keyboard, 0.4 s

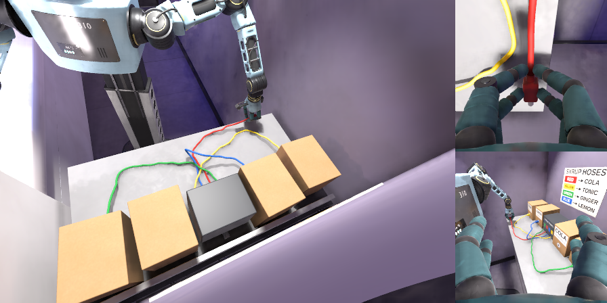R -564 381 386, 99 7 7, 7 2 -100, 112, tips 19 -66 131, 19 66 131, -19 66 131, -19 -66 131. L 224 769 684, 13 99 5, -39 0 92, 5, tips 18 10 132, 19 -11 132, -19 -16 131, -19 15 130. Base. Camera 1689, 12 85 52, 99 -13 0

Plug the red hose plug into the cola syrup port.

R> a1 L> a60 r39 s49 k1 e14 l6 x5
